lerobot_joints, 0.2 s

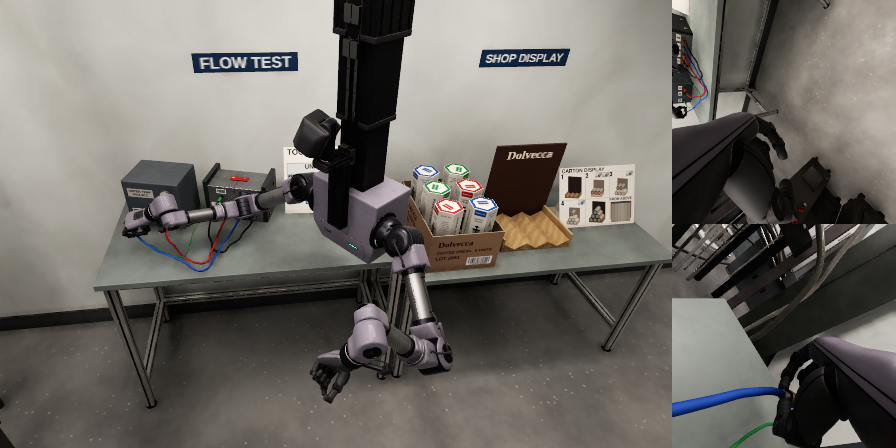R joints 16 54 86 13 -67 21, 514 -707 83, -1 -44 -90, 88 -43 20, 1, tips 14 33 108, 21 54 110, 5 45 63, -12 43 56, -28 40 51. L joints 30 46 122 76 -105 -99, 514 358 166, 74 7 -67, 38 78 50, 13, tips 15 -27 108, 23 -66 110, 5 -43 74, -11 -40 66, -27 -38 59. Torso joints 362. Base. Camera 985 833 1191, -59 -56 -59, -71 71 3
{"right_j1.pos": 16.5, "right_j2.pos": 53.6, "right_j3.pos": 86.3, "right_j4.pos": 13.4, "right_j5.pos": -67.1, "right_j6.pos": 20.8, "right_grip.pos": 1, "right_thumb_x.pos": 14.4, "right_thumb_y.pos": 33.5, "right_thumb_z.pos": 108.3, "right_index_x.pos": 21.5, "right_index_y.pos": 53.9, "right_index_z.pos": 109.6, "right_middle_x.pos": 5.0, "right_middle_y.pos": 44.5, "right_middle_z.pos": 63.1, "right_ring_x.pos": -11.8, "right_ring_y.pos": 43.0, "right_ring_z.pos": 56.5, "right_little_x.pos": -27.7, "right_little_y.pos": 40.1, "right_little_z.pos": 51.5, "left_j1.pos": 29.8, "left_j2.pos": 46.0, "left_j3.pos": 122.3, "left_j4.pos": 76.5, "left_j5.pos": -105.1, "left_j6.pos": -98.8, "left_grip.pos": 13, "left_thumb_x.pos": 14.9, "left_thumb_y.pos": -27.0, "left_thumb_z.pos": 107.9, "left_index_x.pos": 22.6, "left_index_y.pos": -66.2, "left_index_z.pos": 109.8, "left_middle_x.pos": 5.0, "left_middle_y.pos": -43.1, "left_middle_z.pos": 73.6, "left_ring_x.pos": -11.3, "left_ring_y.pos": -40.0, "left_ring_z.pos": 66.2, "left_little_x.pos": -27.0, "left_little_y.pos": -37.6, "left_little_z.pos": 59.4, "t1.pos": 361.6, "forward.pos": 0.0, "left.pos": 0.0, "turn_left.pos": 0.0}

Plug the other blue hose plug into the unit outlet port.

{"right_j1.pos": 17.1, "right_j2.pos": 51.9, "right_j3.pos": 84.3, "right_j4.pos": 2.7, "right_j5.pos": -73.7, "right_j6.pos": 31.9, "right_grip.pos": 0, "right_thumb_x.pos": 16.5, "right_thumb_y.pos": 41.5, "right_thumb_z.pos": 105.3, "right_index_x.pos": 20.5, "right_index_y.pos": 47.5, "right_index_z.pos": 106.2, "right_middle_x.pos": 5.0, "right_middle_y.pos": 45.3, "right_middle_z.pos": 63.1, "right_ring_x.pos": -11.8, "right_ring_y.pos": 42.9, "right_ring_z.pos": 55.6, "right_little_x.pos": -27.7, "right_little_y.pos": 40.0, "right_little_z.pos": 50.6, "left_j1.pos": 29.8, "left_j2.pos": 45.9, "left_j3.pos": 122.3, "left_j4.pos": 76.5, "left_j5.pos": -105.2, "left_j6.pos": -98.8, "left_grip.pos": 13, "left_thumb_x.pos": 14.8, "left_thumb_y.pos": -26.9, "left_thumb_z.pos": 107.9, "left_index_x.pos": 23.1, "left_index_y.pos": -66.8, "left_index_z.pos": 110.0, "left_middle_x.pos": 5.0, "left_middle_y.pos": -43.1, "left_middle_z.pos": 73.7, "left_ring_x.pos": -11.5, "left_ring_y.pos": -39.7, "left_ring_z.pos": 65.7, "left_little_x.pos": -27.3, "left_little_y.pos": -37.6, "left_little_z.pos": 59.5, "t1.pos": 361.6, "forward.pos": 0.0, "left.pos": 0.0, "turn_left.pos": 0.0}
